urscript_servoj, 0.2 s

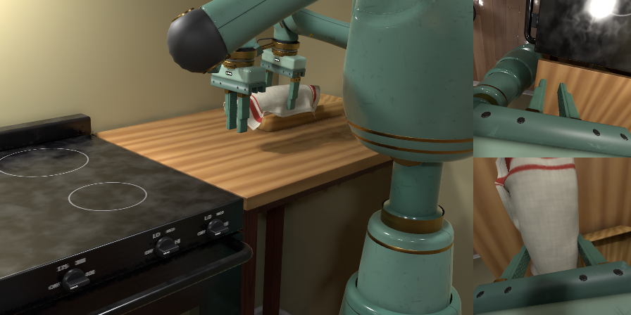R joints 38 19 -51 98 82 -130 17, 429 -110 116, 10 -2 -99, 99 -13 10, 76. L joints 39 55 -63 131 96 -115 7, 293 224 142, 0 0 -100, 99 -15 0, 22. Torso joints 534. Base. Camera -465 1164 472, 60 -74 -31, -77 -63 2
servoj([0.6629, 0.3329, -0.8882, 1.7101, 1.4394, -2.2658, 0.2925]) # right
rq_move(79) # right
servoj([0.6860, 0.9580, -1.1045, 2.2845, 1.6721, -2.0140, 0.1295]) # left
rq_move(205) # left
set_torso([0.534])
set_base([0.000, 0.000, 0.0000])

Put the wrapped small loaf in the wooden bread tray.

servoj([0.6683, 0.3968, -0.8392, 1.6811, 1.4130, -2.1975, 0.1642]) # right
rq_move(81) # right
servoj([0.6857, 0.9579, -1.1049, 2.2844, 1.6713, -2.0141, 0.1295]) # left
set_base([0.000, 0.000, -0.0002])
